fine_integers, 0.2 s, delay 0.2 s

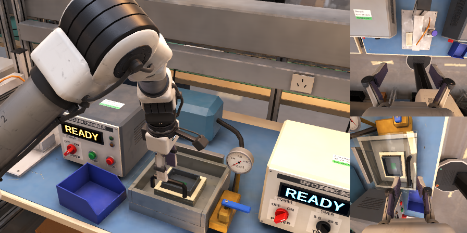R 512 -420 1023, 18 0 -98, -98 0 -18, 40. L 563 247 1255, 0 0 -100, 0 -100 0, 96. Camera -125 -727 1586, 79 35 -51, 42 -91 1
51203,-41979,102336,-21269,21300,-1912,3980,56345,24693,125488,-31408,0,33,9600

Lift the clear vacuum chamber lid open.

52061,-41899,97832,-21271,21306,-1899,3982,56406,24660,125467,-31416,0,18,9600
